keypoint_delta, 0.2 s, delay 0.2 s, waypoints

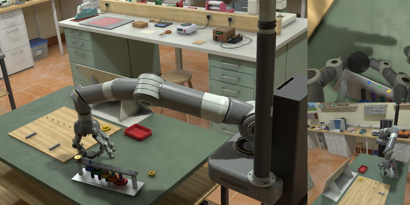R -361 984 1581, 0 100 0, 100 0 -3, 38, tips 0 -32 176, 30 95 177, 0 29 178, -30 95 176. Base. Camera 1042, -4 43 90, 100 8 0

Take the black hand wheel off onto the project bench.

R500517499514501501485501502t500515496i500500500m500477493r500500500 B500500500
